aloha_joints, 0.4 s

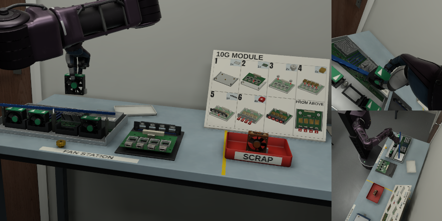R joints 110 50 -113 121 59 -69 83, 499 -147 188, 0 0 -100, 100 -5 0, 20, tips 12 23 104, 20 55 105, 5 56 105, -8 35 48, -18 34 43. Torso joints 705. Base. Camera -578 -489 447, 95 4 -31, 6 -100 5
[1.920, 0.866, -1.973, 2.118, 1.038, -1.197, 1.442, 0.25, 0.012, 0.023, 0.104, 0.020, 0.055, 0.105, 0.005, 0.056, 0.105, -0.008, 0.035, 0.048, -0.018, 0.034, 0.043, 0.705, 0.000, 0.000, 0.000]

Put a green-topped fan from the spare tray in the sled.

[1.918, 0.877, -1.975, 2.113, 1.038, -1.187, 1.431, 0.06, 0.015, 0.042, 0.099, 0.019, 0.046, 0.102, 0.005, 0.046, 0.101, -0.008, 0.035, 0.047, -0.018, 0.034, 0.043, 0.705, -0.023, 0.061, -0.082]
